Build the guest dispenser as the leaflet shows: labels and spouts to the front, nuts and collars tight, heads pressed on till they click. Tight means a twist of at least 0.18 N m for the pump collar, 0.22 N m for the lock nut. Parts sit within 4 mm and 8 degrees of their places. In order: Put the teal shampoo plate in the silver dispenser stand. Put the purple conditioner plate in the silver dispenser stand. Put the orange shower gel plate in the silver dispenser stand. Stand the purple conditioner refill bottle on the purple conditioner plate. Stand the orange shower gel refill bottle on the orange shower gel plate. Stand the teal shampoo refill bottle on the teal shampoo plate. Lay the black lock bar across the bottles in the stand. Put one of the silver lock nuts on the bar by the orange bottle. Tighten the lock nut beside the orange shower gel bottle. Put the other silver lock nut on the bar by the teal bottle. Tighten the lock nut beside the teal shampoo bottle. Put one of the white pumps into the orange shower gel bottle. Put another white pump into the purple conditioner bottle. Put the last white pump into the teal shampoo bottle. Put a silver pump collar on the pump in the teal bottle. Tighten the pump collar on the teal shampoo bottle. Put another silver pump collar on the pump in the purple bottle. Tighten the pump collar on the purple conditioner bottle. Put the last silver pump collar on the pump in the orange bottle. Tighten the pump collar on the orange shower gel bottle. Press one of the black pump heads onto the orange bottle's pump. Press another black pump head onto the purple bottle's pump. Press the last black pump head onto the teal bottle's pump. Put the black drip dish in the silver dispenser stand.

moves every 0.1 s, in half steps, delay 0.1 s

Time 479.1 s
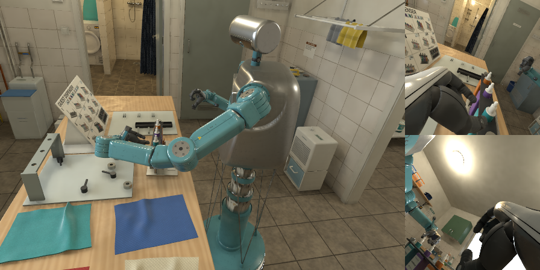C530 R493635565449537423479407469022t517521606i517572608m506544574e584655586 L447643474574548548555499416016t515476624i515431625m507457574e492617414

L487500468475486524500t500502500i500498500
L486500467475486524500
L487502466475486524500t500502500i500498500
L486502467475486524500
L486502470475486524500t500502500i500498500
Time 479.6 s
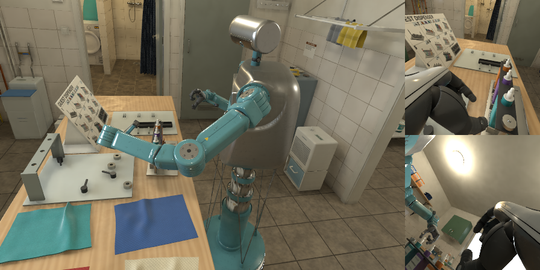C530 R493635565449537423479407469022t517521606i517572608m506544574e584655586 L443644465554573542566494425020t515478624i515428625m507457574e498612403

L486502473475486524500
L489504473475486524500t500503500i500498500
L491508474475486524500
L492516472475486524500t501503500i500497500
L490532471475486524500t501504500i500496500
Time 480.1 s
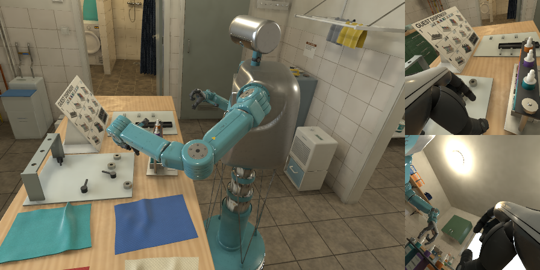C530 R493635565449537423479407469022t517521606i517572608m506544574e584655586 L439646457532590528577493436024t515481624i515426625m507457574e503607394

L490550468475486524500t500503500i500497500
L492564470475486524500t500505500i500495500
L493568474475486524500t500503500i500498500
L494564479478488523500t500506500i500495500
L494554482480490520500t500502500i500498500
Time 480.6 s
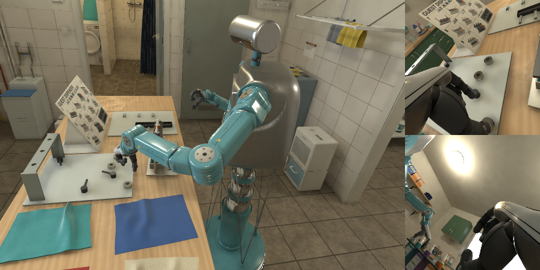C530 R493635565449537423479407469022t517521606i517572608m506544574e584655586 L435661449509599509585497448032t515486624i515421625m506457574e509608390

L496540486486492514500t500504500i500496500
L499528492491494508500i500497500
hold
L500504500499500502500
hold
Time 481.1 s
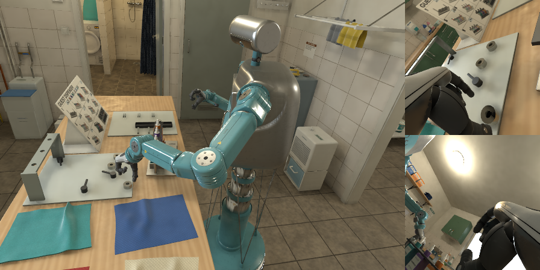C530 R493635565449537423479407469022t517521606i517572608m506544574e584655586 L434669446500600500588500452038t515490624i515416625m506457574e512610389

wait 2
Lt500501500i500499500m500500501
Lt500506501i502493501m499499512
Lt500513501i505486501m498489532
Lt500518500i507485500m499460547
Lt500516498i506486498m501441538
Li504491498m502454519
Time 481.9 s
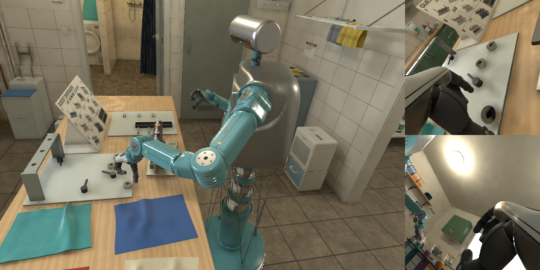C530 R493635565449537423479407469022t517521606i517572608m506544574e584655586 L434669446500600500588500452062t515502625i519403626m505447606e512610389

Lm502470503
hold
Lm500493500
hold
hold
